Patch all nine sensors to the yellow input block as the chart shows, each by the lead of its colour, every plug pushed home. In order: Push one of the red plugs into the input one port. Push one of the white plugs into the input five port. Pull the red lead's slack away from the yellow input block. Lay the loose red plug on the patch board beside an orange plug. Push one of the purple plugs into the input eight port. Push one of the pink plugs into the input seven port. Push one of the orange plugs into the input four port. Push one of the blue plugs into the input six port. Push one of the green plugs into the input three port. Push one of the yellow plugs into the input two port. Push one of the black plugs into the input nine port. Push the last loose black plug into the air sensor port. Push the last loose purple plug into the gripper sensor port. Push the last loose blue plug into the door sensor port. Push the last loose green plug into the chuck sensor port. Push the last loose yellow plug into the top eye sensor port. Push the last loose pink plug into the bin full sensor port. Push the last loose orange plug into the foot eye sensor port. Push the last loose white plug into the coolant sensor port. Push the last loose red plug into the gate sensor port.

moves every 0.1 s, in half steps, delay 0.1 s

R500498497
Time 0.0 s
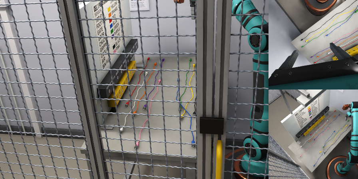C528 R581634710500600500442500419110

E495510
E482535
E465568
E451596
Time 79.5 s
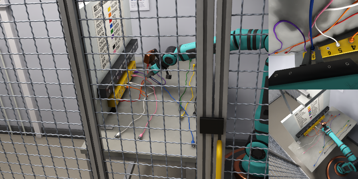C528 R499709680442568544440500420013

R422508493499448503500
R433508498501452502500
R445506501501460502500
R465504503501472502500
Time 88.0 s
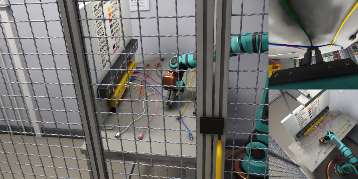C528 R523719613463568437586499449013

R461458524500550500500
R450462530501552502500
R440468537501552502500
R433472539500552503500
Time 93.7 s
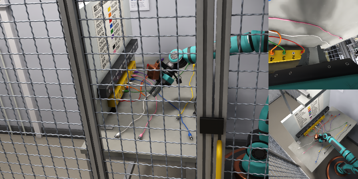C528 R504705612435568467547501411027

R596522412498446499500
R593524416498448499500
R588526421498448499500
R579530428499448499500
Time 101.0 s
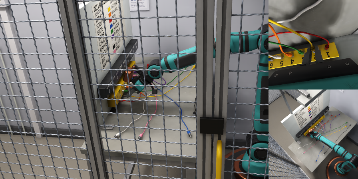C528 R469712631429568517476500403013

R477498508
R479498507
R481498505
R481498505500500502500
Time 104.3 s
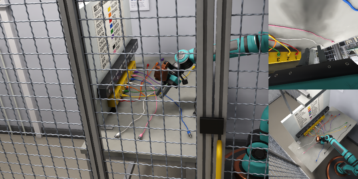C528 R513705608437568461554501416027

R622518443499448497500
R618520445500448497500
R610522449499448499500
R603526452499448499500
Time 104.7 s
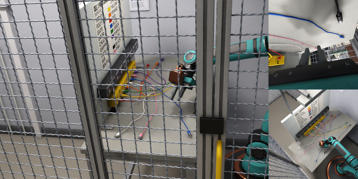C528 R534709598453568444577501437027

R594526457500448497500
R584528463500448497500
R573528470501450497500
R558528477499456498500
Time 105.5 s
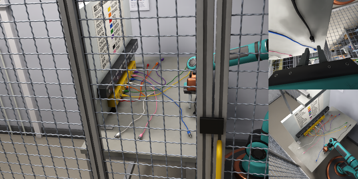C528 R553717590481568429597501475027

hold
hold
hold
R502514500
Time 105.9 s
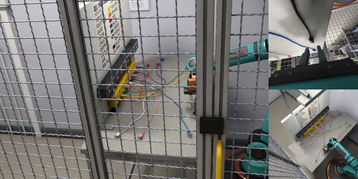C528 R553717590483568429597500477027

R502528501502502500500
R502538501
R502536501
R502528500
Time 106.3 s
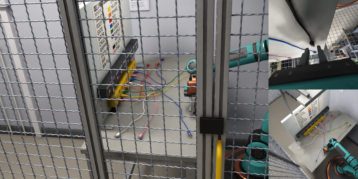C528 R553721590482568429597500476027

R502518500
hold
hold
hold
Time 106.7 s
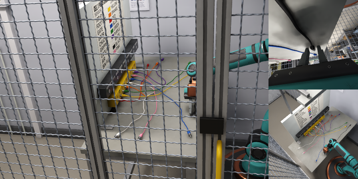C528 R553725590482568429597500476027

R502498500500500498473
hold
hold
R501498498
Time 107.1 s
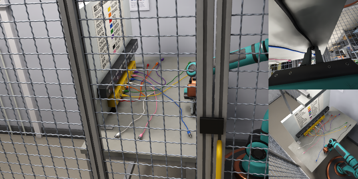C528 R553725590483568429597499476013

R501492498
R501482498
R498464509500504502500
R492446525500510502500
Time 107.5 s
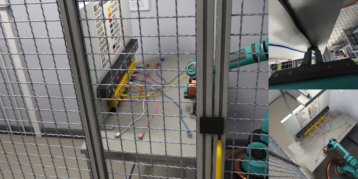C528 R553723590483568429597499476013

R481436548498520500500
R473434569498528501500
R464440590500536500500
R459450607500540500500
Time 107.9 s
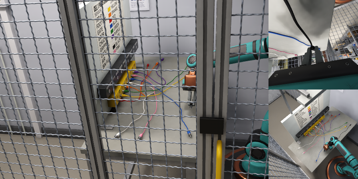C528 R549713600473568432593500463013

R453460620500544500500
R448468630500548500500
R446476639501550502500
R444482644501550502500
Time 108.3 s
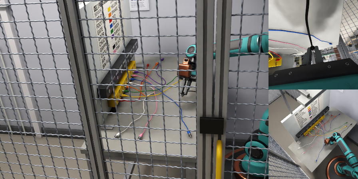C528 R541707620457568440581499441013

R443486646503550500500
R444490647503550500500
R444492646503550500500
R445496647501550501500
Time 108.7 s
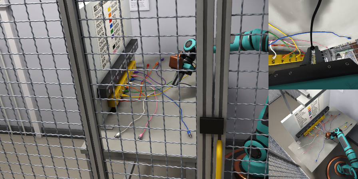C528 R533705641444568452564499423013

R445498648502550501500
R443500648502550501500
R442502647502550501500
R440502647502552501500
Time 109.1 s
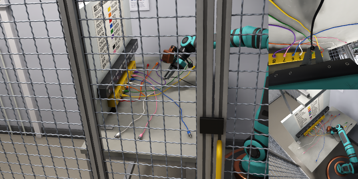C528 R524705664434568469542499409013

R437504645502552501500
R434506644502552501500
R430508641502550501500
R427510637502550500500
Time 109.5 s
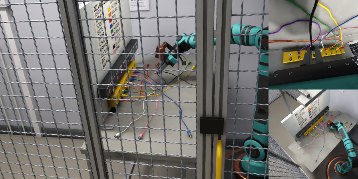C528 R514706688428568488515499401013

R422512628502548500500
R418514616502546500500
R413518595502540500500
R413520569502534500500
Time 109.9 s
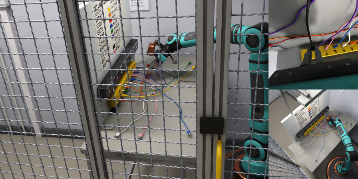C528 R500709710428569509487499401013

R427518542502524502500
R453510521502514502500
R477504507
hold
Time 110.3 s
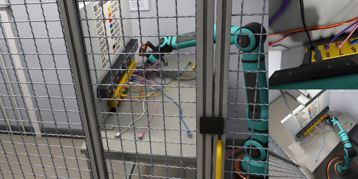C528 R491712716429569517477499403013

hold
hold
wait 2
R492498500500502500500
R482498502500504500500
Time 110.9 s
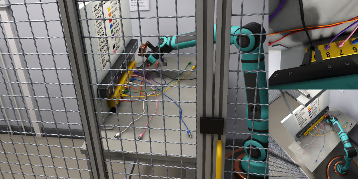C528 R490712716429568517476500403013

R476498504
R476498504
R478498504501500502500
R480498503
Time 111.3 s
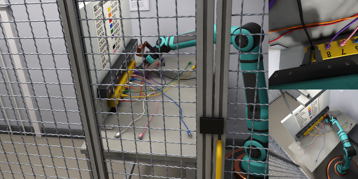C528 R487712717430569518475500403013

R480498503501500504500
R478498504
hold
hold
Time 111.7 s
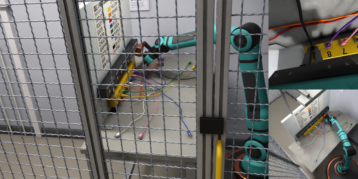C528 R485712717429568518475500403013

R496498499502500501500
R503496497502500499500
hold
R503496497500500500500
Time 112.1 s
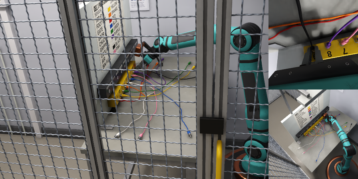C528 R485712717429568519475500403013

hold
hold
R501498498500500500514
R501496498
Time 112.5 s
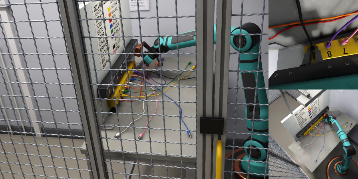C528 R485712717429568519475500403025

R507486496
R515474496500502500500
R533464500500506500500
R553460505500514500500
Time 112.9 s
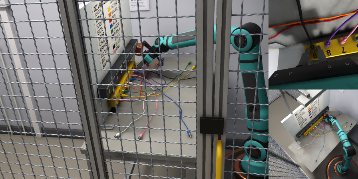C528 R487709717430568519474500404027

R576462514499522498500
R594464522499528498500
R611468531499534498500
R625476537499538498500
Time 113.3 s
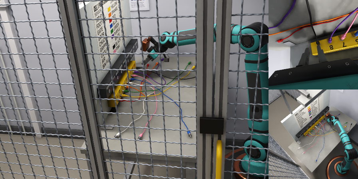C528 R498704720433569527463500407027

R634480543499542498500
R643486546498546496500
R646492551498548497500
R648496552499550496500
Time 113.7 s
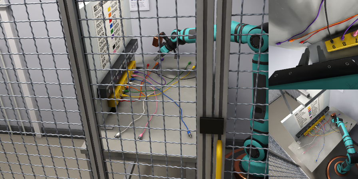C528 R519701727441570541443499418027

R650500553499550496500
R649504554499550496500
R650508555499550496500
R649514555498550496500
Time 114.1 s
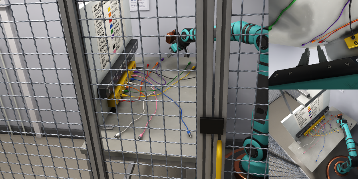C528 R543701735455571554423499436027

R650520555498550496500
R649524554498550496500
R646528552497548498500
R643536550496546498500
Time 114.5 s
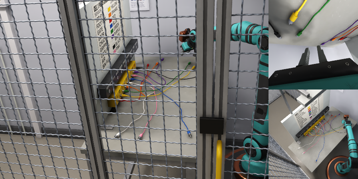C528 R566705744472573562409499459027

R633540546497542497500
R621546541499538497500
R599548534499532498500
R576548525498526498500
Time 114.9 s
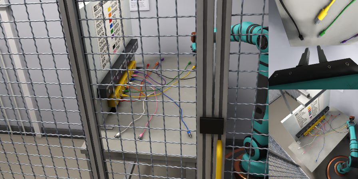C528 R587712752486574566402499481027

R546534514
hold
hold
R502500498
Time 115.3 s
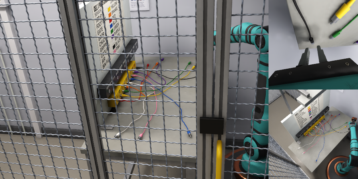C528 R595717755493575566401500489027

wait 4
R500496496
hold
hold
R498510496
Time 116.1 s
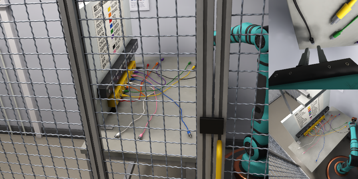C528 R595717755493575566401500489027

R498526496502500500500
R498536496
R500534496
R500524496
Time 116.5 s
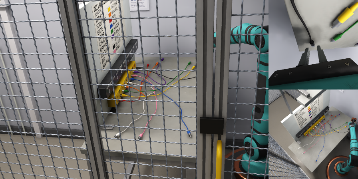C528 R594722754493574567401500490027

R500516498
hold
hold
hold
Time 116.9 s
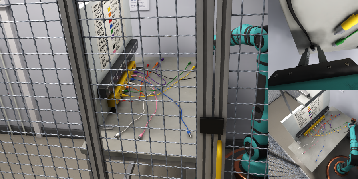C528 R594724754493574567401500489027

R500498498500500500473
hold
hold
hold
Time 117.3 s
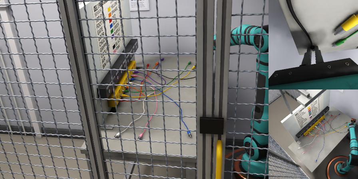C528 R594725754493574567401500489013

R500494496
R500484496
R498472496
R487454491500494500500
R471440485500488500500
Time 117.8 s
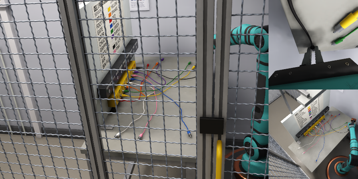C528 R594722754493574567401500489013

R453428475500480500500
R436420467500472502500
R419414461500466502500
R405412457500460502500
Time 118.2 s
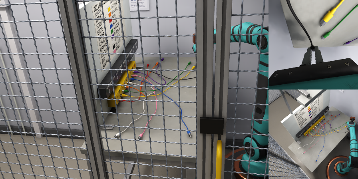C528 R585710750484574565403500476013

R392412453501456502500
R383416452501452502500
R376424449499452502500
R369430450500450500500
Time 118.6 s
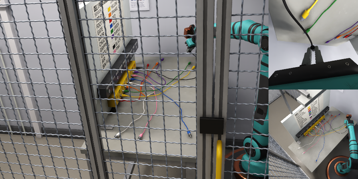C528 R570698744471574560410500456013

R364440448500450500500
R358448448501448503500
R354456449500448503500
R353462451500448503500
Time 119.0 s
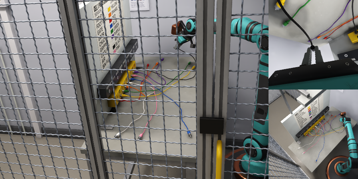C528 R548689736456574550425501434013

R352470455499450501500
R352476456499450501500
R350482458498452501500
R354488460499454503500
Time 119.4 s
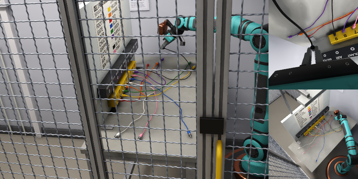C528 R524685729444574536446500416013

R360494464499458503500
R369496468499462503500
R383498473499468503500
R402498479501474502500
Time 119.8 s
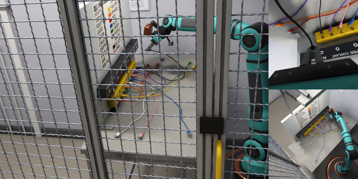C528 R502684724437574522467500406013

R437498487
R467500493500492500500
hold
hold
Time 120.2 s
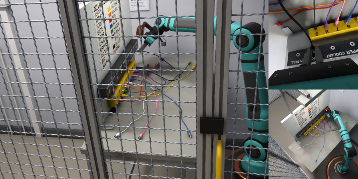C528 R492684722435574517475500403013

hold
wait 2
R494498501500498500500
R487498505500496500500
R481500507
